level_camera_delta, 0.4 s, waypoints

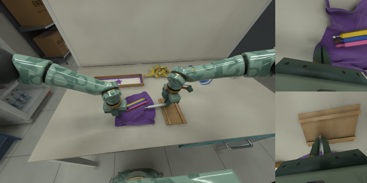R 178 474 320, 0 100 0, 19 0 -98, 12. L -111 496 253, 0 100 0, 100 0 9, 4. Base. Head -6 49. Camera 1309, 0 75 66, 100 0 0

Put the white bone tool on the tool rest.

R511500503500500500488 L499504499500500500503 B500500500
